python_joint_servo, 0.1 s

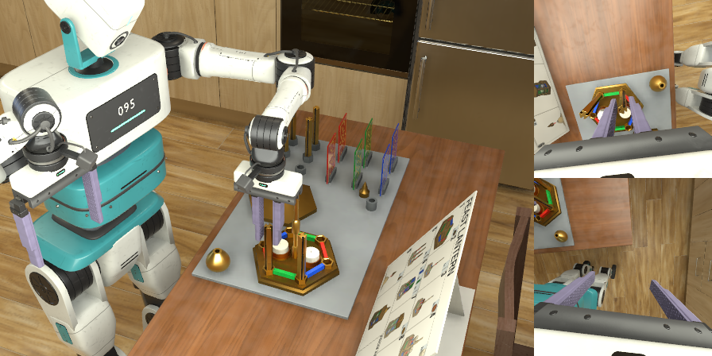R joints 119 71 -75 128 126 -115 66, 274 -291 1167, 0 0 -100, 0 -100 0, 128. L joints 91 20 -84 90 -88 96 -7, 466 53 1011, 0 0 -100, -98 -22 0, 28. Torso joints 402. Base. Camera 1096 -835 1997, -46 65 -61, 82 57 -1
right.servo_j([2.070, 1.241, -1.317, 2.232, 2.192, -2.009, 1.156])
right.gripper.move(0.128)
left.servo_j([1.596, 0.348, -1.469, 1.577, -1.545, 1.680, -0.114])
left.gripper.move(0.028)
torso.move(0.402)
base.move(0.000, 0.000, 0.000)

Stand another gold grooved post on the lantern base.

left.servo_j([1.618, 0.345, -1.455, 1.570, -1.525, 1.701, -0.116])
